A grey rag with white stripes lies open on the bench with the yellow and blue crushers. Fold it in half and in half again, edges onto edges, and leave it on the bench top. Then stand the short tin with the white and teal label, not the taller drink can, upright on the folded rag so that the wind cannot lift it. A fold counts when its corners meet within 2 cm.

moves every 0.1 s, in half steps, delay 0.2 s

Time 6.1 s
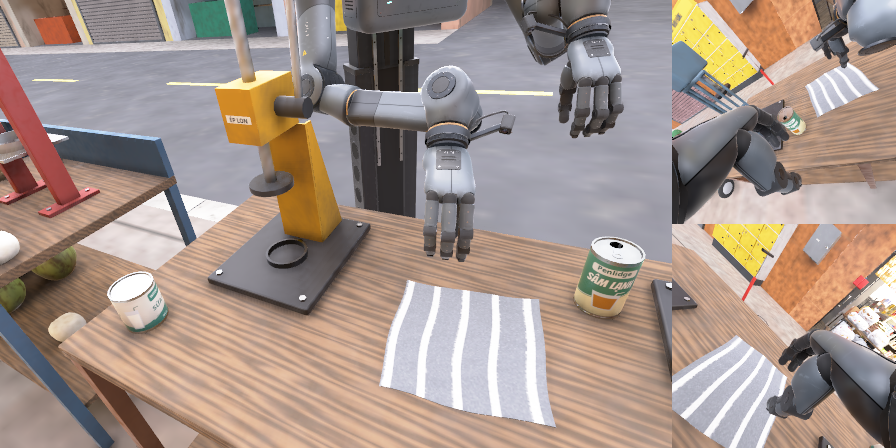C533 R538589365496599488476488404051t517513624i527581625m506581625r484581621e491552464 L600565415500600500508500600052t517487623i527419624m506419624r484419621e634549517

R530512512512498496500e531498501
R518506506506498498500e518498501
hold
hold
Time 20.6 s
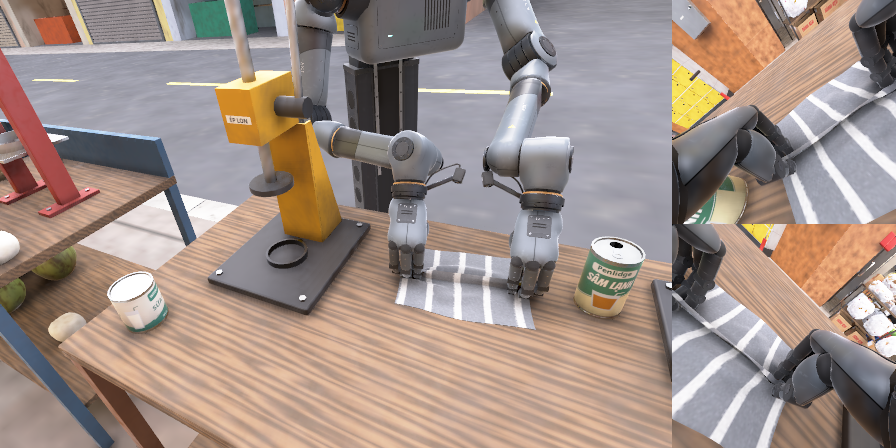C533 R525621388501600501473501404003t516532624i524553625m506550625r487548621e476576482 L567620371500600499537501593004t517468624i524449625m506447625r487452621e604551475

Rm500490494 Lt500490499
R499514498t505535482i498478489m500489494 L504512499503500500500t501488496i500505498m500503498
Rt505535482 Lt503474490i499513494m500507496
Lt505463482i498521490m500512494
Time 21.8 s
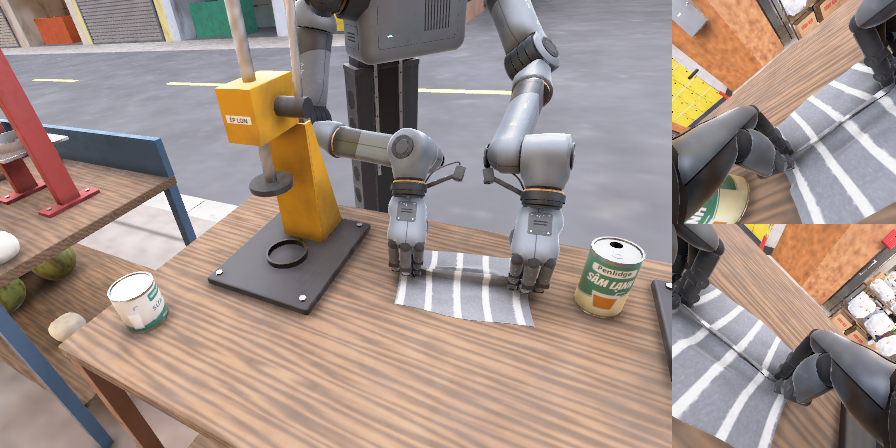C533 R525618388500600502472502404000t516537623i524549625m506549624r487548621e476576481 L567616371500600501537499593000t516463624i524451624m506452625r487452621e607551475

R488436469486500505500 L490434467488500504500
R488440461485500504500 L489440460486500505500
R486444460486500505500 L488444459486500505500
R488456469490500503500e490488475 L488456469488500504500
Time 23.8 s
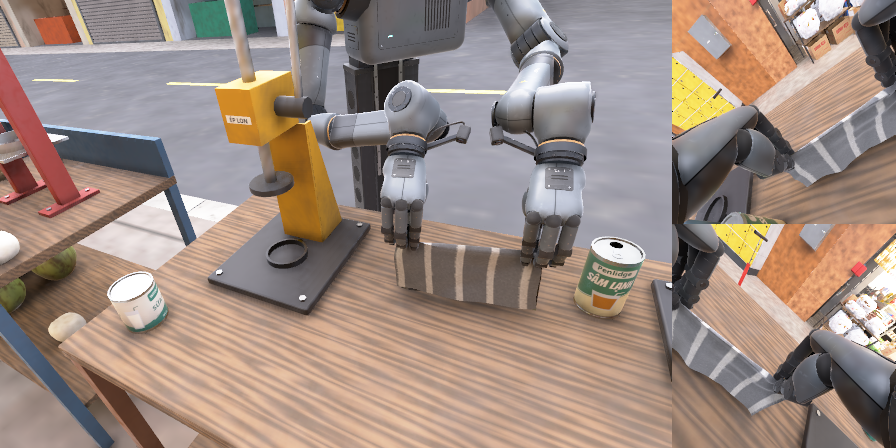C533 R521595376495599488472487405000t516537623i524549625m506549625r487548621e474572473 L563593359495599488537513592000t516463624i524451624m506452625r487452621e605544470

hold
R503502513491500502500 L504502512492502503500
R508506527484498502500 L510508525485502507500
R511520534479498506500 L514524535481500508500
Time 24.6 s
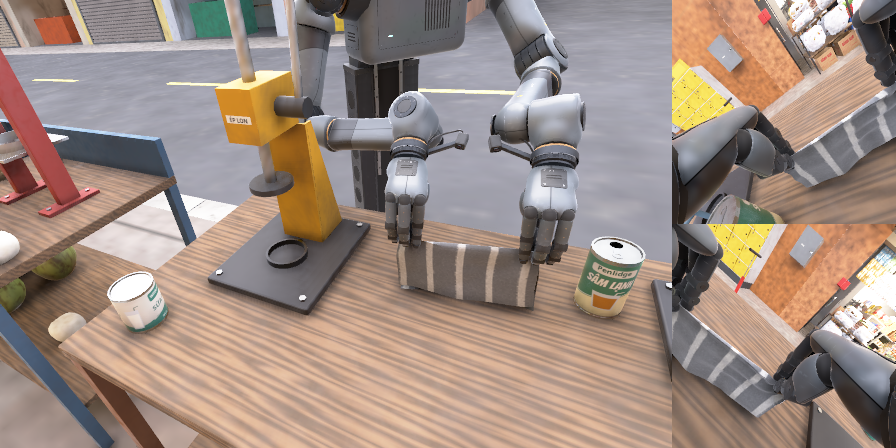C533 R523599382492596473473472408000t516537623i524549625m506549625r487548621e471575481 L565598365490596474536528589000t516463624i524451624m506452625r487452621e613555481

R518546549473498508500t506536482 L518546549473500511500
R518546549473498508500e488500527 L519546551475500510500
R517544551475500507500e493500521 L517544551476500511500
R518540552479500506500 L518540552480500510500
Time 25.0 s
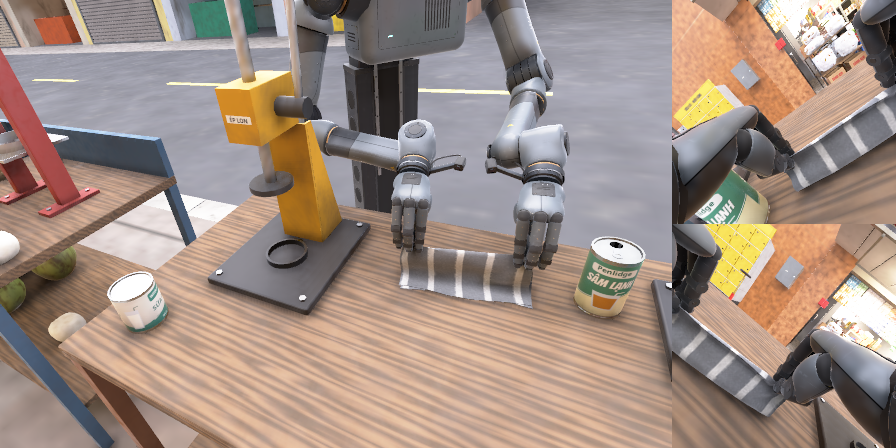C533 R526608391487588454476453415000t516537623i524549624m506548625r487548620e469576491 L568607374482588456533547582000t516463624i524451624m506452625r487452621e614568497

R518534552485500504500 L519534554483500508500
R515524542488500501500 L516524543488500504500
R509516528491500502500 L511516527492500503500t506461480
R505508514 L504508512
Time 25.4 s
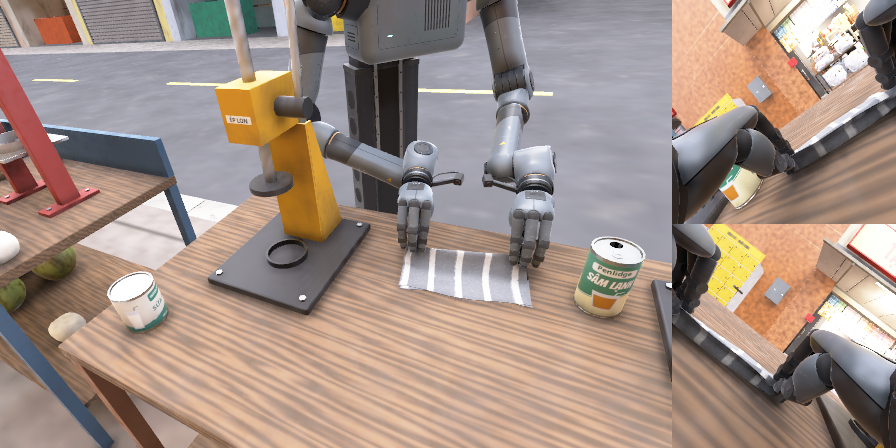C533 R530617403483578440478438425000t516537623i524549624m506548625r487548620e469577496 L572616386477578442530562572000t516463624i524451624m506452625r487452621e612575515

hold
L500502500500500500500
hold
hold
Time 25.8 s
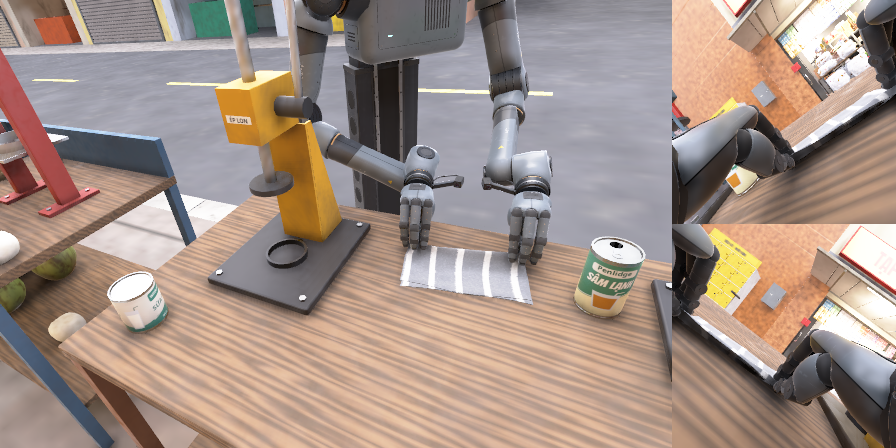C533 R531618405483576438479435427000t516537623i524549624m506548625r487548620e469577497 L573617388476577441529564571000t516463624i524451624m506452625r487452621e612576517

Lm500511493
Rt504524490i499490496m500497497r499507501 Lt504473488i499510495m500502496r499494501
Rt502501498i501510501m500515501r499514501 L500498500t502499497i501491500m500488500r499484501
Rt501484500i502525501m500527502r498524502 Lt501517500i502478501m500476500r498476500
Rt501479500i502525499m500523500r498517500 Lt501522500i502476499m500477500r498482500
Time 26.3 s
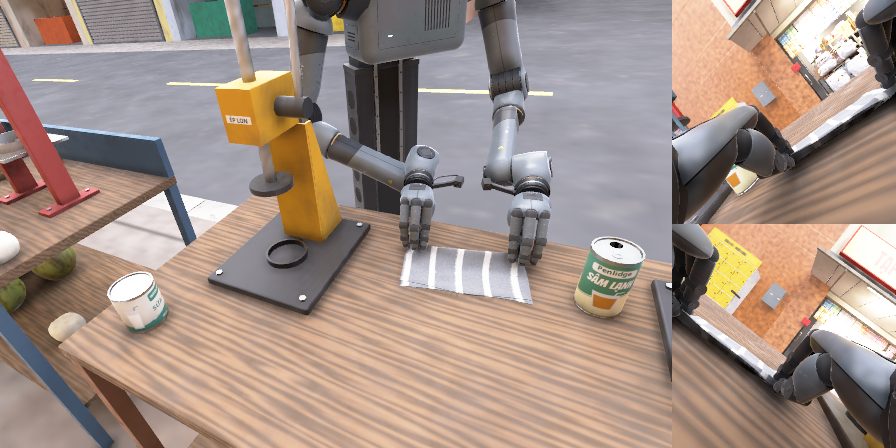C533 R531618405483577438479436426000t516537623i524549624m506549625r487549621e469577497 L573617388476577441529564571000t516462624i524450625m506451625r487451622e612576517

Rt500481501i502519499m500514499r499508499 Li502481500r499492499
Rt500492500i501507499m500504498r499506499 Lt500508500i501492500r499494499
Rt500494501i500501500 Lt499506500i500499500m500499500
Rt500494501 Lt499506501r500497500
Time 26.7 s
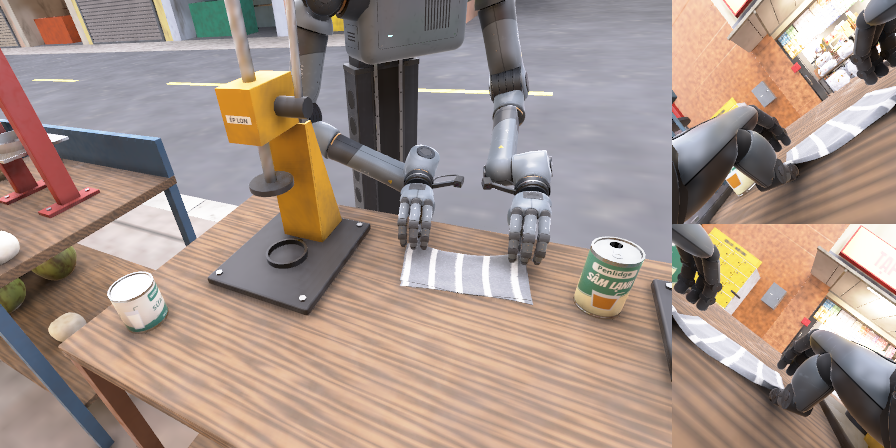C533 R531618405483576438479435427036t517523623i526575624m506575625r485570621e469577496 L573616388476577440529564571037t517478623i526425625m506425625r485429621e612576516

Rt499493501 Lt499507501
hold
R500502500t499492501 Lt499507500
L501504502t499508500
Rt499492501
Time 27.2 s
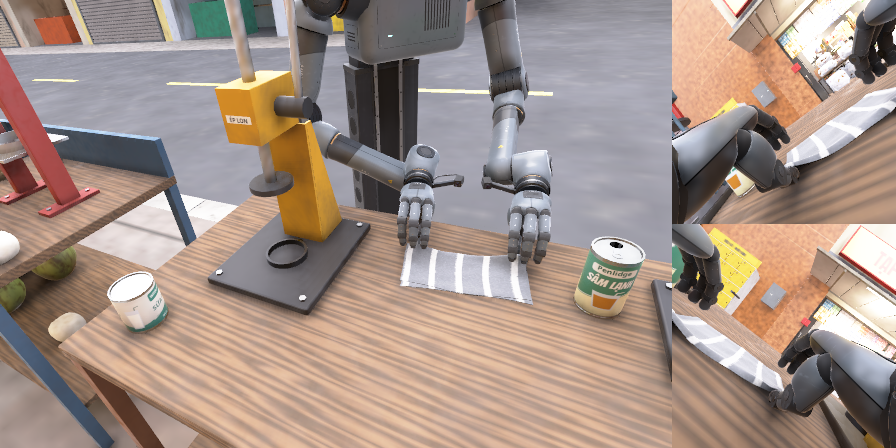C533 R531618405483576438479435427037t517521623i526575624m506575624r485575621e469577496 L573616388476576440529564571038t517479623i526425625m506425625r485425621e612576516

R500500503 L502500503t500508501
R503490510504500499500t499491500 L505484514504500499500
R505476516509500498500t500492500 L508466527508500497500
R509458518512498499500t500496500 L518450539509498495500t499500500
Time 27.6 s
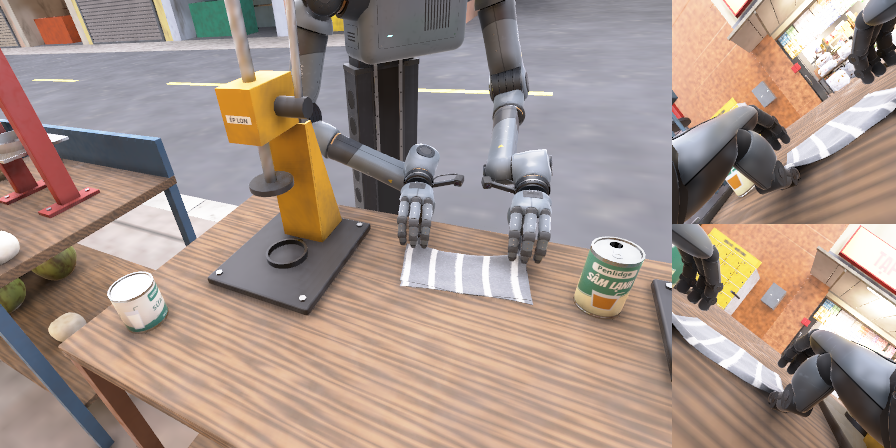C533 R531617405483576438479435427039t517519624i526575624m506575624r485575621e469577497 L573616388476577440529564571040t517481623i526425625m506425625r485425621e612576517

R511452514516498498500t500504500 L530442548513496497500t500496500
R510458503520494497500t500506500 L540448548519490495500t500495500
R507470492522492496500 L547458544525484493500
R506474488522490496500 L554460547528482494500
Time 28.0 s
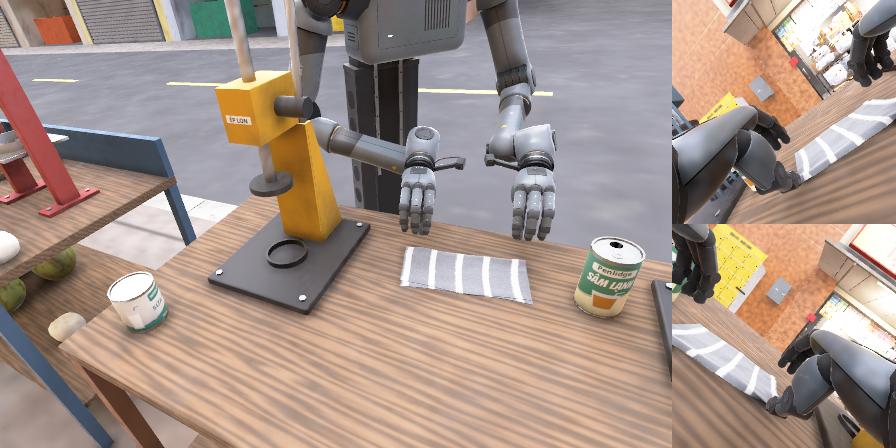C533 R533609409485583446479444420044t516514624i526575624m506575624r485575621e468577500 L578605398480582447529557577043t516484624i526425625m506425625r485425621e623574527

R506474485522490496500e499500486 L558458551529480495500
R506472485522488496500 L562456553528480494500
R506470485522488496500 L565454554528482494500e549474518
R508470484522490496500 L565454554528482494500
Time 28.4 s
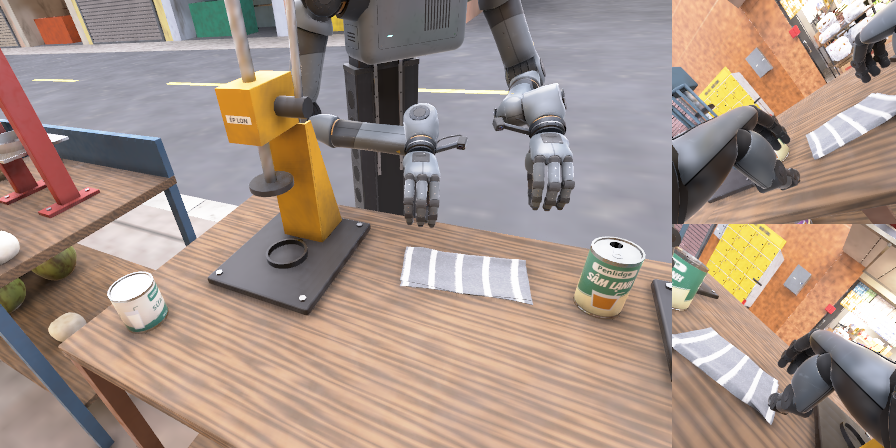C533 R535604407492592461484460410041t516518624i526575624m506575624r485575621e468577498 L590596409490592463519538590041t517482624i526425625m506425625r485425621e631571533

R508472484522490496500 L561458552528482494500
R506478488518492496500 L548468539524486494500
R504486492512496499500 L532478525515490496500
R502492496506498501500 L515488513509494498500
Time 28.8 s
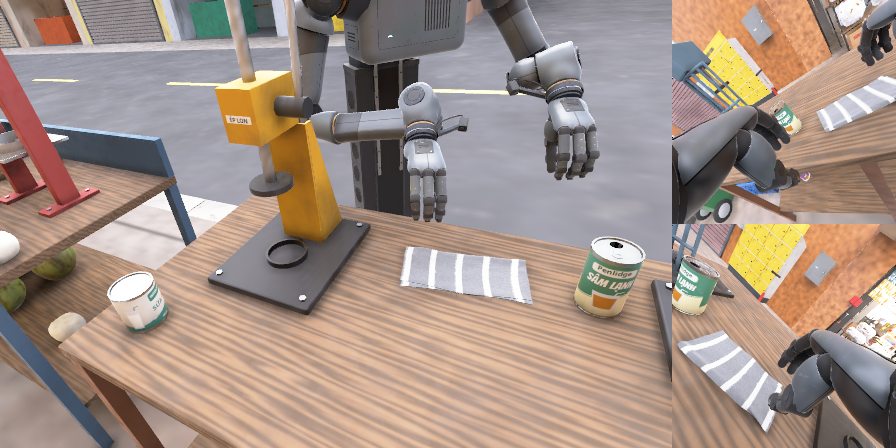C533 R536598404497597474490474404040t516518624i526575624m506575624r485575621e471577494 L602588420497598479509522597041t517482624i526425625m506425625r485425621e638567536

hold
hold
hold
hold
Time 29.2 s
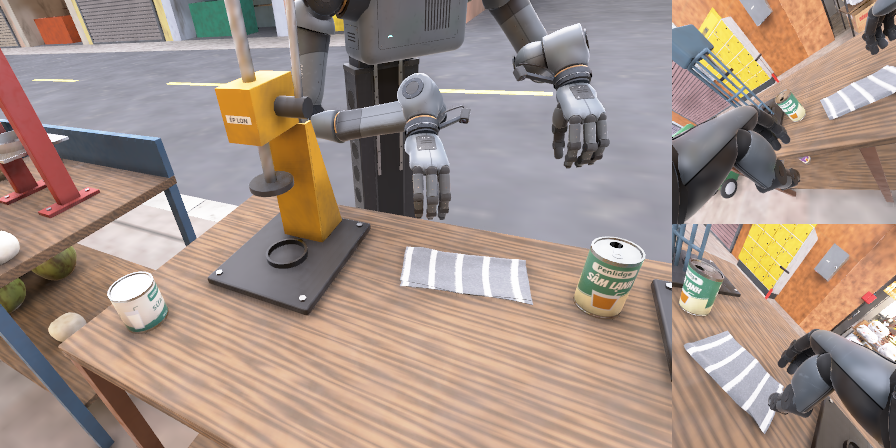C533 R537596403498598480492479402040t516518624i526575624m506575624r485575621e472577492 L607585424499599486504514599041t517482624i526425625m506425625r485425621e641565536

R499502498503498500500
R498508494505494504500
R499514488509488508500e508500491
R498520484514482512500e516502488
R498524478519476515500e518500481
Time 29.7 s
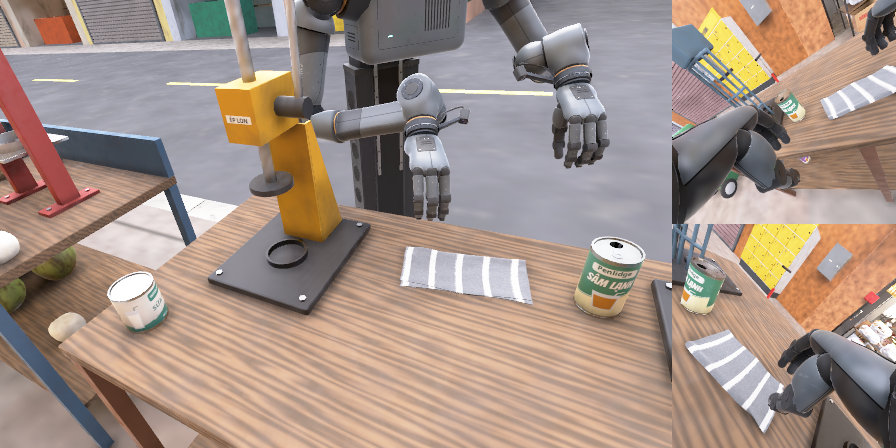C533 R537598403496598482496482402040t516518624i526575624m506575624r485575621e472577491 L607585424499599486504514599041t517482624i526425625m506425625r485425621e641565535

R498530474522468516500e519498475
R499530473524462514500e522498473
R502528473524456512500e523498472
R506526472523450507500e525496468
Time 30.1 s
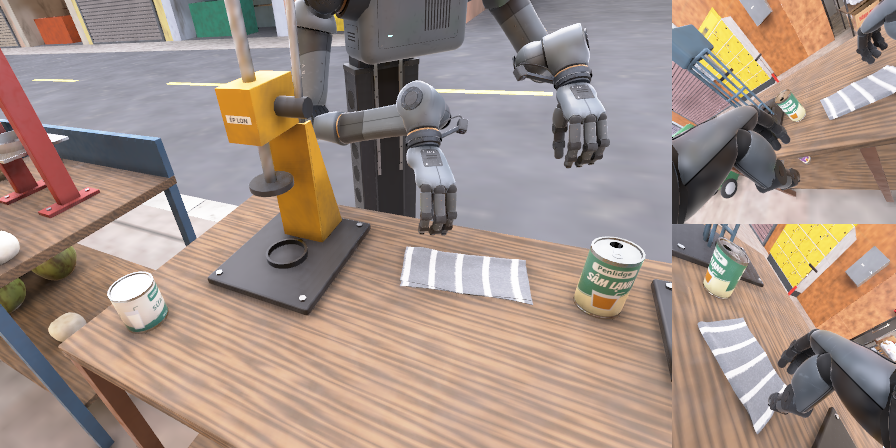C533 R536603399489599493514495401040t516518624i526575624m506575624r485575621e476577487 L607585424499599486504514599041t517482624i526425625m506425625r485425621e640565535

R512522473521444504500e528496468
R518516474517442499500e528494468
R522510476512442493500e527494469
R524504479506444488500e525492473
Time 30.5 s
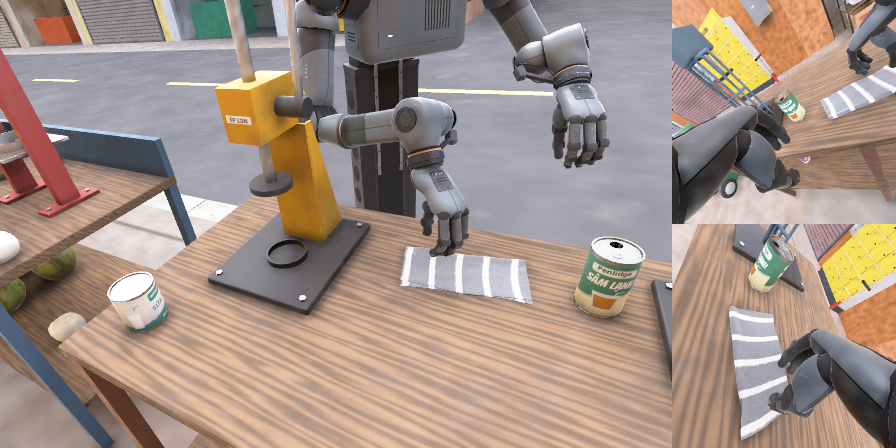C533 R538609393482598506549514414040t516518624i526575624m506575624r485575621e481576480 L607586424499599486504514599041t517482624i526425625m506425625r485425621e640565535

R528500481502448486500e524492476
R529496482499454483500e523492477
R526494485496462482500e518494481
R524492489495468484500e516494485
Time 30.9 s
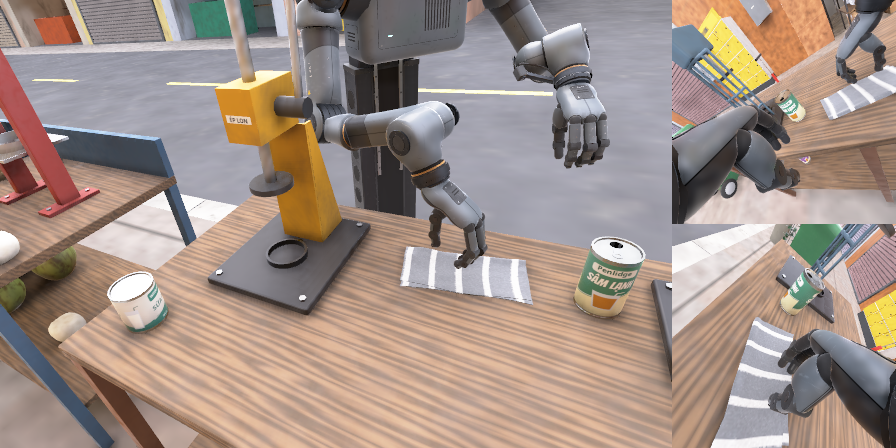C533 R544610388489599505583512446040t516518624i526575624m506575624r485575621e488574473 L607585424499599486504514599041t517482624i526425625m506425625r485425621e640565535

R518492491496476488500e511494489
R512494493497486492500e507496492
hold
hold
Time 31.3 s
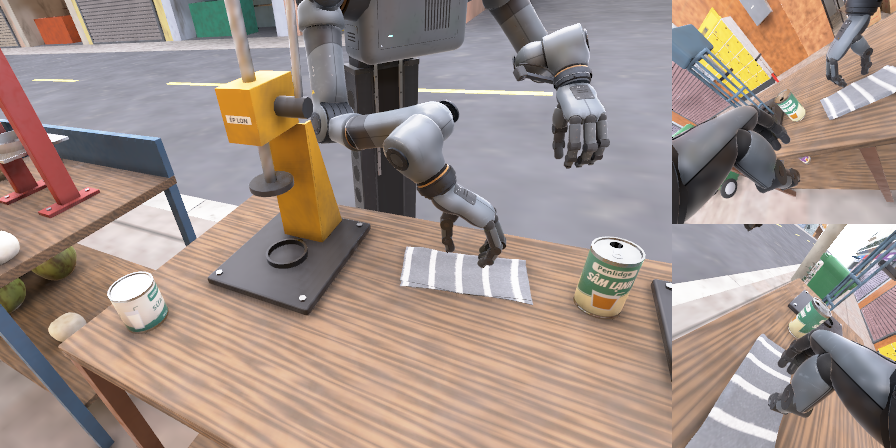C533 R549608386499600501594501465040t516518624i526575624m506575624r485575621e491573470 L607585424499599486504514599041t517482624i526425625m506425625r485425621e641565535

R500502500
R500522500e487500500
R498544501e476498498
R496556501
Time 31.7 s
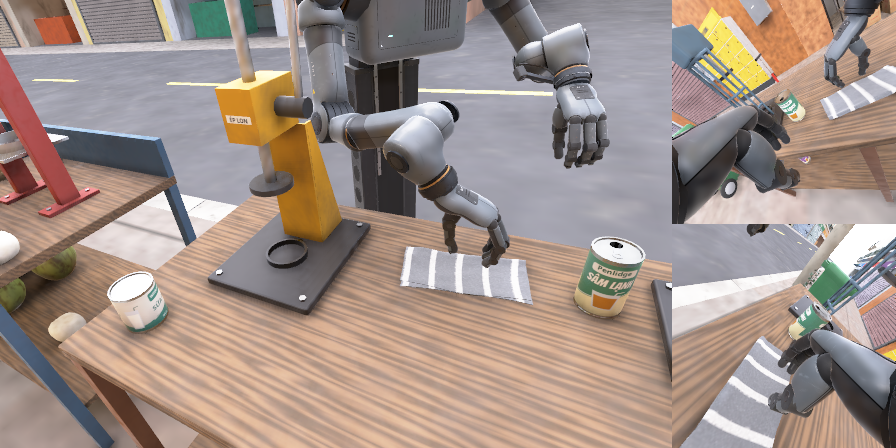C533 R550610385500600500594500466040t516518624i526575624m506575624r485575621e490573470 L607586424499599486504514599041t517482624i526425625m506425625r485425621e641565535

R497552500
R498532501 L500500500
hold
hold
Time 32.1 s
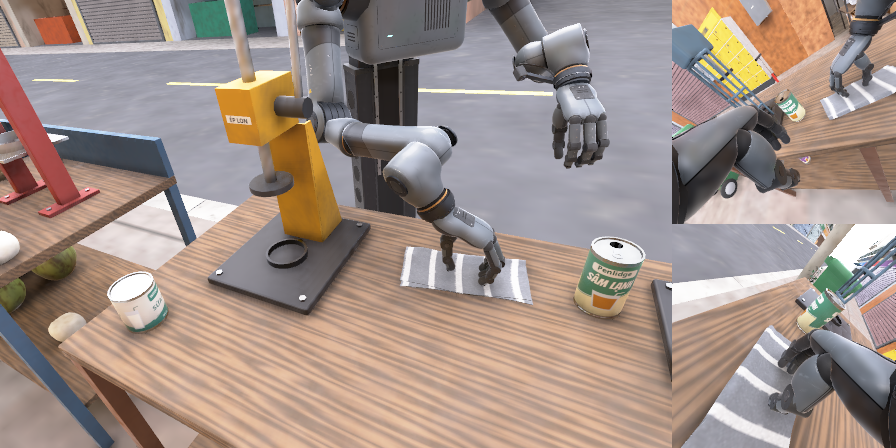C533 R549620386500600501594500466040t516518624i526575624m506575624r485575621e488573470 L607586424499599486504514599041t517482624i526425625m506425625r485425621e641565535

hold
R499502498
R499506498
R500508500
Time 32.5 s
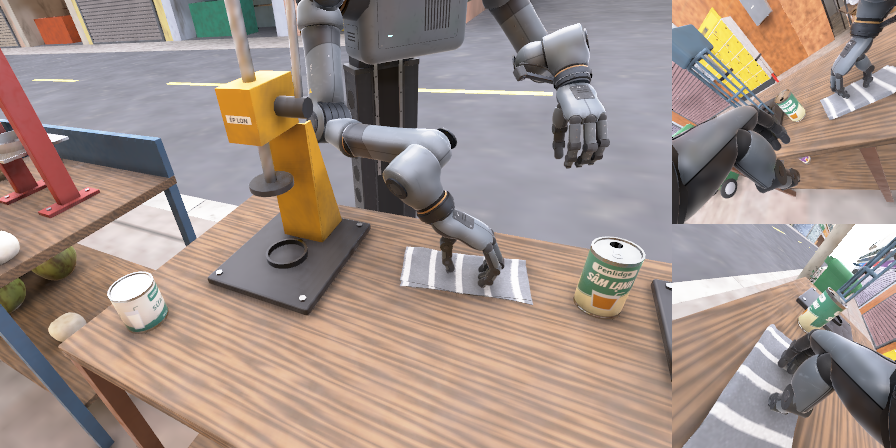C533 R549621386500600500594500466040t516518624i526575624m506575624r485575621e488573470 L607585424499599486504514599041t517482624i526425625m506425625r485425621e641565535

R500508500
R500510500
R500512500
hold
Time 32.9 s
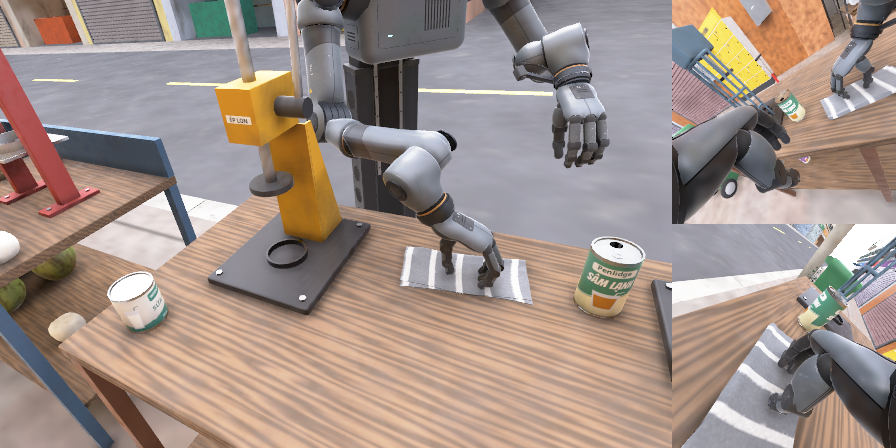C533 R549621385500600500594500466041t516518624i526575624m506575624r485575621e488573470 L607585424499599486504514599041t517482624i526425625m506425625r485425621e640565535

Rt501501500
R498510501t501502500
R498510501501500502500i500501501m500500501
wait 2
R498512501
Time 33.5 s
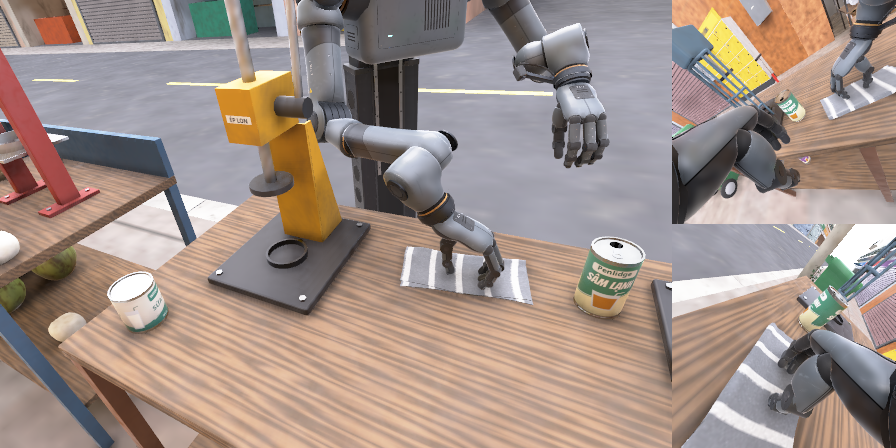C533 R549621385499600500594501466039t517518624i526574625m506574625r485575621e488573470 L607585424499599486504514599041t517482624i526425625m506425625r485425621e640565535

Rm500501500
Ri500502500
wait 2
Rt500506500i500496500m500495500r500495500
Rt500505500
Rt500505500i500495500m500495500r500495500
Rt500505500i500495500m500495500r500495500
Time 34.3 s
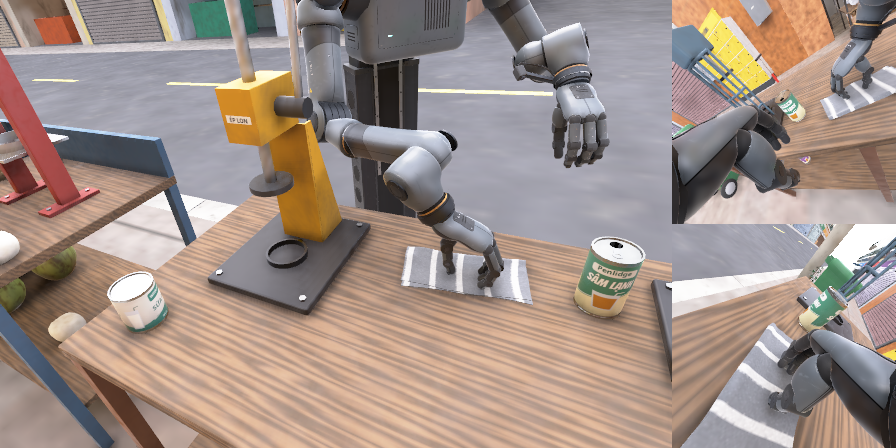C533 R550621385500600500594500466035t517521624i526573625m506571625r485571621e488573470 L607585424499599486504514599041t517482624i526425625m506425625r485425621e640565535

Rt500505500i500495500m500495500r500495500
Rt500505500i500495500m500495500r500495500
Rt500505500i500495500m500495500r500494500
Rt500505500i500495500m500495500r500494500
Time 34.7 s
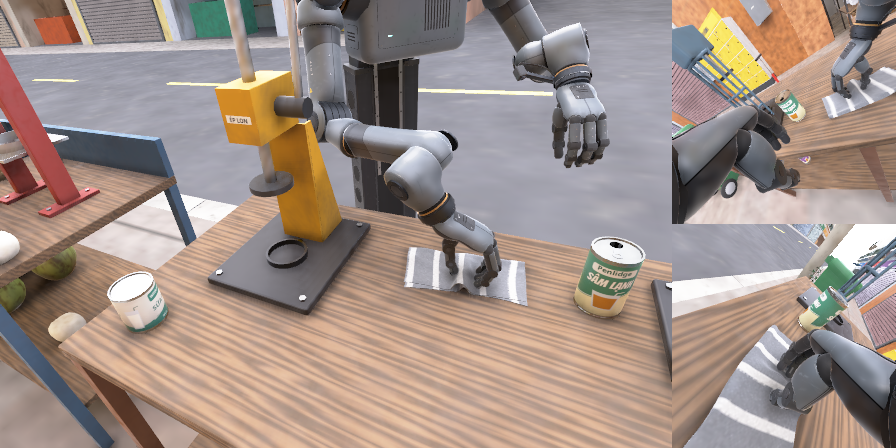C533 R550621385500600500594500466026t517525624i525568625m506566625r486565621e488573470 L607585424499599486504514599041t517482624i526425625m506425625r485425621e640565535

Rt500506500i500495500m500495500r501494500
Rt500506500i499495500m500495500r501494500
Rt501507500i499495500m500495500r501494500
Rt501507500i499494500m500495500r501494500
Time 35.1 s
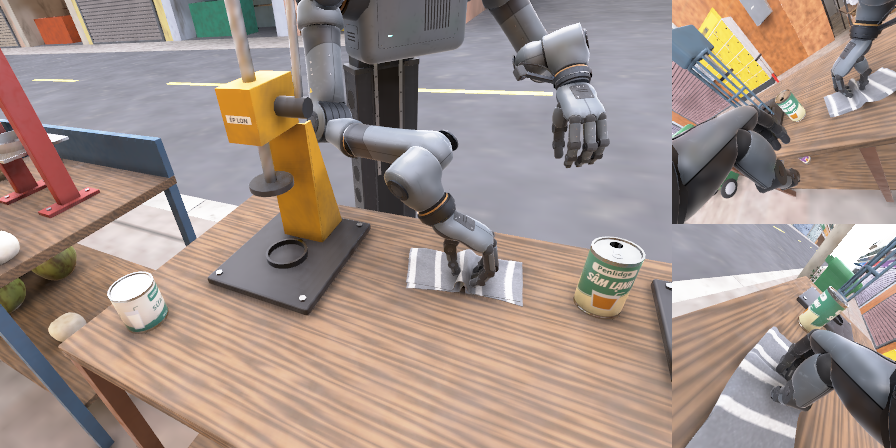C533 R550621385499600500594501466017t516528624i525563625m506561625r486559621e488573470 L607585424499599486504514599041t517482624i526425625m506425625r485425621e640565535

Rt501508499i499494500m500495500r501494500
R498510501t500508499i499494500m500495500r501494500
Rt500508500i499494500m500494500r500495499
R497512502t500506500i499493500m500494500
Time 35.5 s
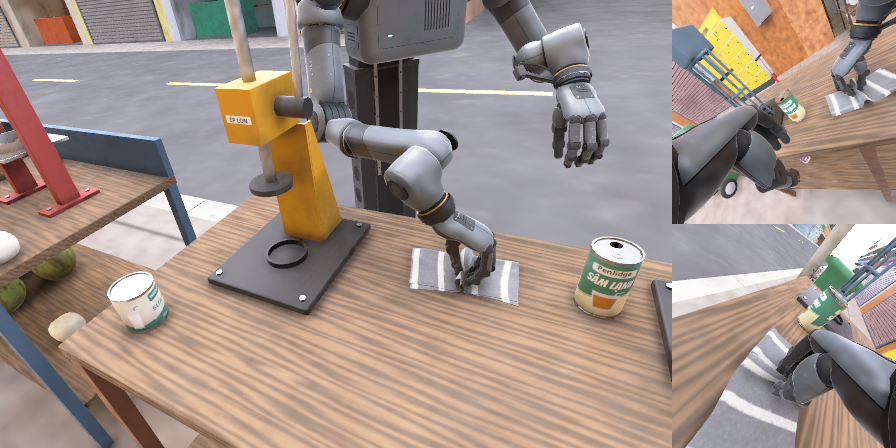C533 R550621385499600500594501466002t517536624i524556625m506554625r487551622e488573470 L607585424499599486504514599041t517482624i526425625m506425625r485425621e640565535

Rt500504499i499493498m500494499
Rt502518494i499488496m500493497
Rt504531487i499482493m500490495
R496512501t506542479i498477489m500487493
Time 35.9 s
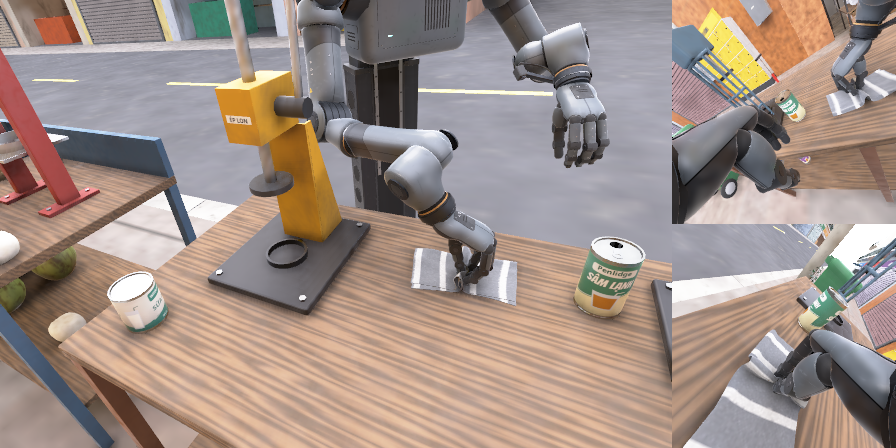C533 R550621385499600500594501466000t516537625i524551625m506550626r487548621e488573470 L607585424499599486504514599041t517482624i526425625m506425625r485425621e640565535

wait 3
R497486500500508500500e487500500
R497468500500516500500e477500503
R499444498502522499500e484500505
R498430497502528499500
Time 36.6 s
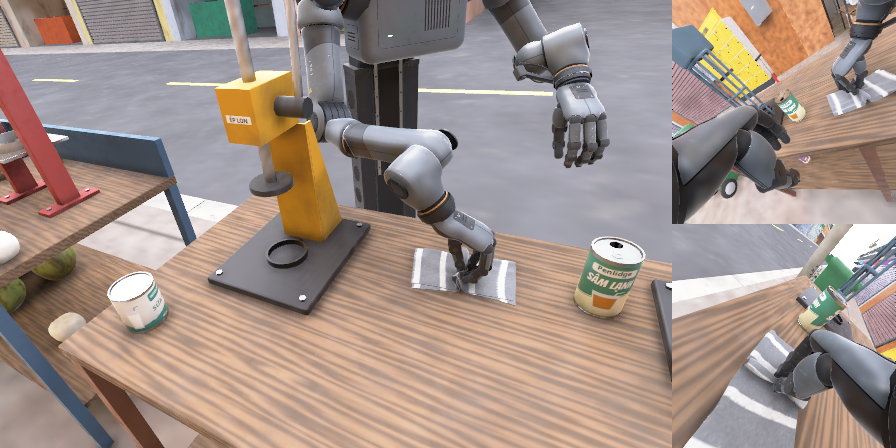C533 R549619385499600500593501462000t516538625i524551625m506551626r487548621e486573470 L607586424499599486504514599041t517482624i526425625m506425625r485425621e640565535

R498428491500530500500
R499436486500532500500
R500440477500534500500e501494484
R501446472499532498500e497490477
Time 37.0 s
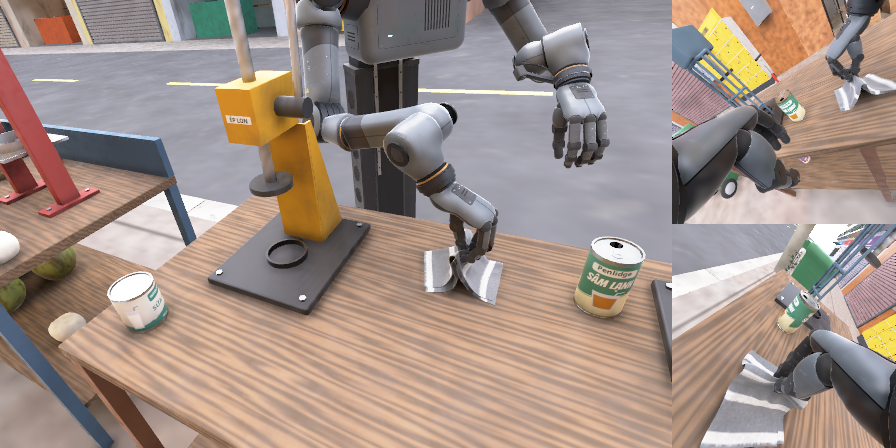C533 R549607384499600501585501447000t516538625i524551625m506551626r487548621e486573471 L607585424499599486504514599041t517482624i526425625m506425625r485425621e640565535

R499460473495530496500e504494489
R498478478490530497500
R499488483488530497500
R501492484486528495500e498508514
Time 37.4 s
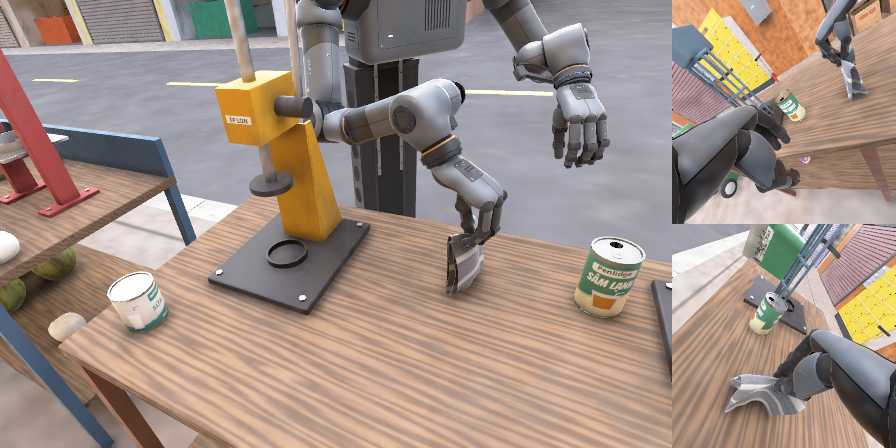C533 R549595378501600498567498426000t516538625i524551625m506551626r487548621e487572469 L607585424499599486504514599041t517482624i526425625m506425625r485425621e641565535

R501496484485528494500e489506511
R496498482484528495500e495506514
R498498481484528495500e499504511
R501500482485528494500e496502505
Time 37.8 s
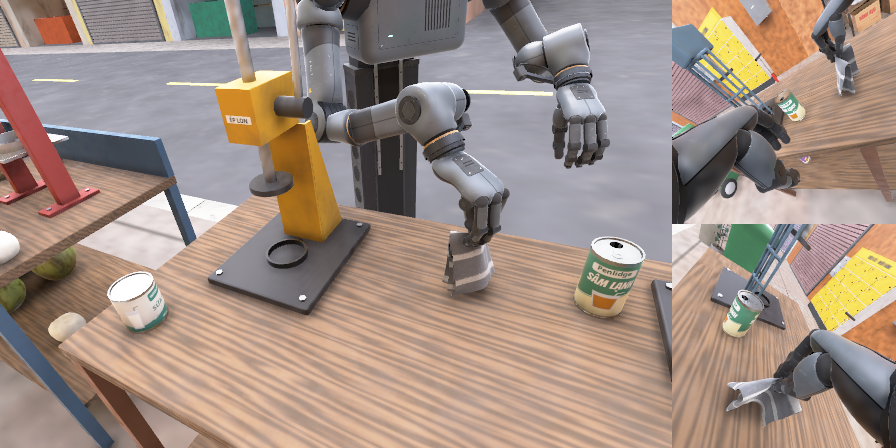C533 R549593374503599488549488414000t516538625i524551625m506551626r487548621e487573471 L607585424499599486504514599041t517482624i526425625m506425625r485425621e640565535

R500502480485530494500e505502506
R500500480484530495500e508502504
R500500480484528495500e503500498
R500500480485528494500e500496490
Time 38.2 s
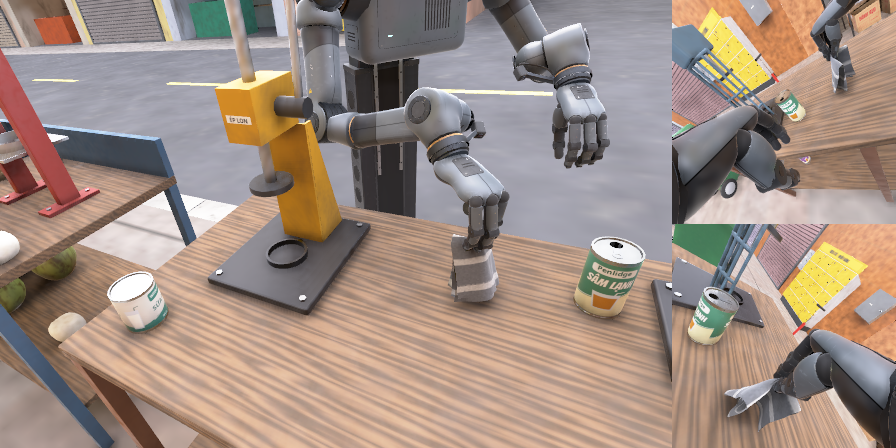C533 R549593369503597476528476407000t516538625i524551625m506551626r487548621e488574472 L607585424499599486504514599041t517482624i526425625m506425625r485425621e640565535

R500500477485528494500e503494488
R501500479485526494500e513496490
R501500484488520497500e512498493
R501500492492514499500e505498494
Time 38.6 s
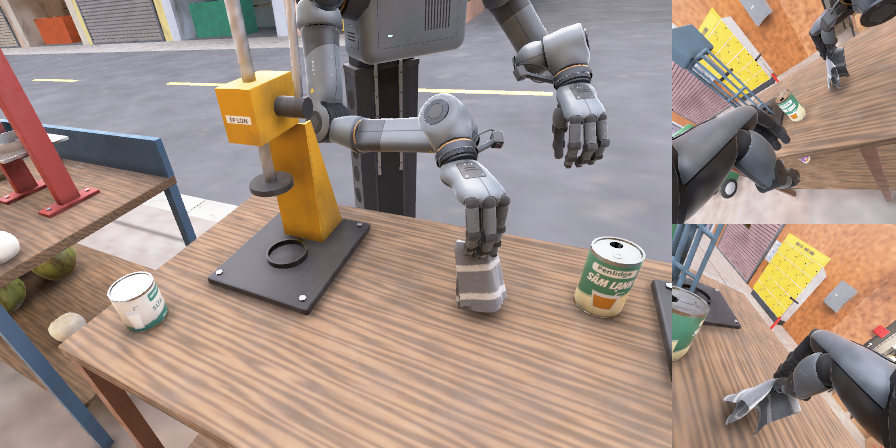C533 R548593364500594465507465407000t515538625i524551625m506551626r487548621e489573470 L607585424499599486504514599041t517482624i526425625m506425625r485425621e640565535

R499498496496508498500
hold
R500500500
hold
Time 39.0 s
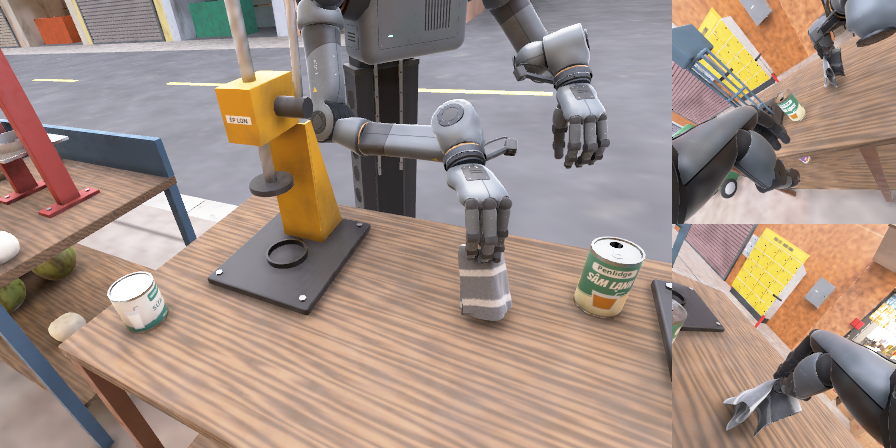C533 R548593362499592460498460408000t515538625i524551625m506551626r487548621e490573469 L607586424499599486504514599041t517482624i526425625m506425625r485425621e640565535

hold
hold
hold
hold
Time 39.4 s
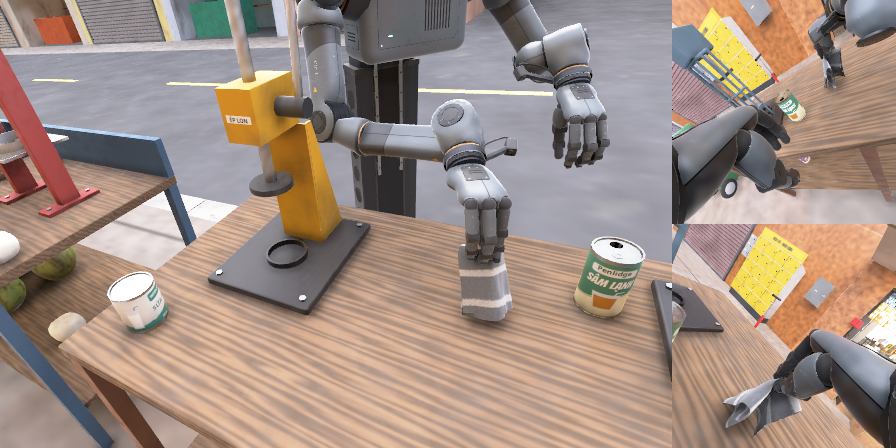C533 R549593362499592460498460408000t515538625i524551625m506551626r487548621e490573469 L607585424499599486504514599041t517482624i526425625m506425625r485425621e641565535

hold
hold
hold
hold
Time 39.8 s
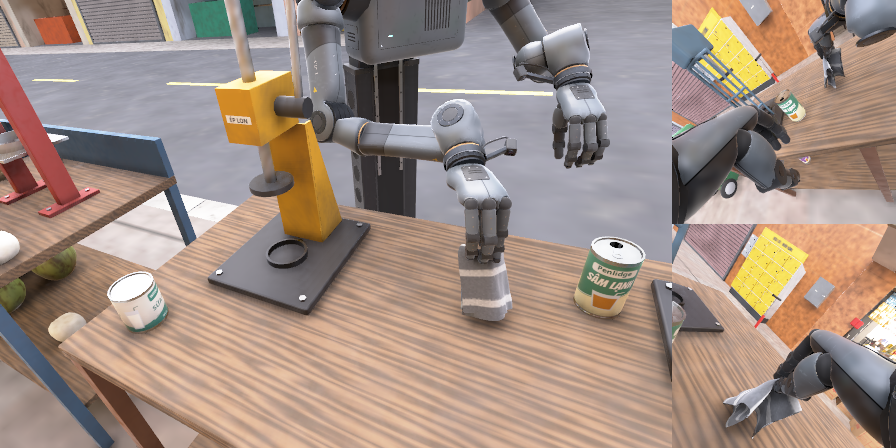C533 R549593362499592460498460408000t515538625i524551625m506551626r487548621e490573469 L607585424499599486504514599041t517482624i526425625m506425625r485425621e641565535

R500506513493500501500
R501516527483502501500
R500524543476502501500
R503528553473500501500
R504532560477500500500
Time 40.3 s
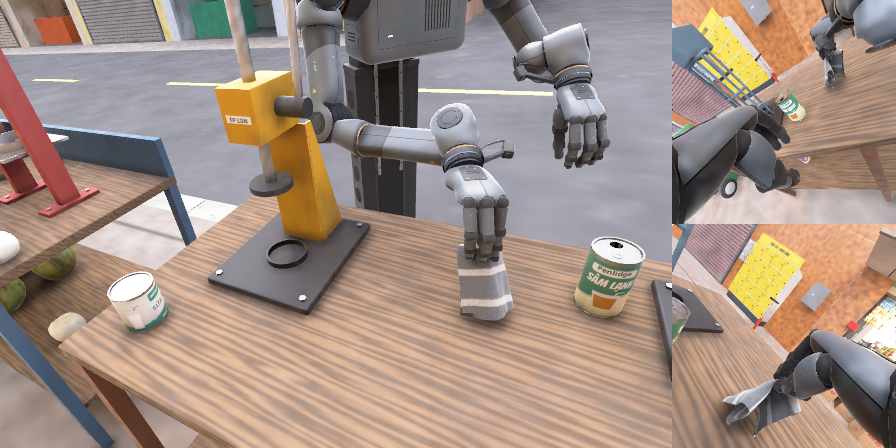C533 R549595366498588452497452412000t515538625i524551625m506551626r487548621e487575475 L607586424499599486504514599041t517482624i526425625m506425625r485425621e641565535

R504534563482500499500e470508543
R502534562484498499500
R503536559488500501500
R503540556493500501500 L500500500
